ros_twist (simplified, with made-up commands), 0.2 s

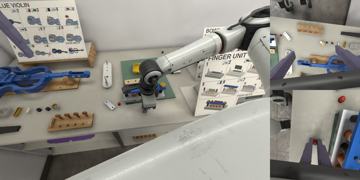R 348 -165 21, 0 0 -100, 97 -25 0, 14. L 483 219 346, 0 0 -100, 0 100 0, 128. Base. Head -22 53. Camera 139 -28 509, 56 -22 -80, -37 -93 0

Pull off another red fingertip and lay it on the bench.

right_twist: {linear: {x: 0.001, y: -0.001, z: -0.032}, angular: {x: -0.01, y: 0.01, z: 0.00}}
right_gripper: {position: 0.030}
left_twist: {linear: {x: 0.000, y: 0.000, z: 0.000}, angular: {x: 0.00, y: 0.00, z: 0.00}}
left_gripper: {position: 0.128}
cmd_vel: {linear: {x: 0.000, y: 0.000}, angular: {z: 0.00}}
head: {pan: 0.00, tilt: 0.00}
